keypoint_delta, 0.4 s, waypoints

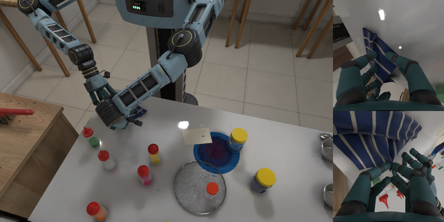R -262 662 517, 34 78 -52, 87 -47 -14, 0, tips 19 -3 131, 19 13 130, -19 11 131, -19 -1 131. L -199 697 485, -4 86 51, -38 46 -81, 17, tips 19 1 127, 19 -33 131, -19 -33 131, -19 33 131. Base. Camera 735, -3 80 59, 100 4 0

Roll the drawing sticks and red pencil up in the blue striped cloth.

R497501501505497498505496499t500503498i500495498m500494498r500505497 L491505513494501500508500503t500500500i500500500m500500500r500500500 B500500500
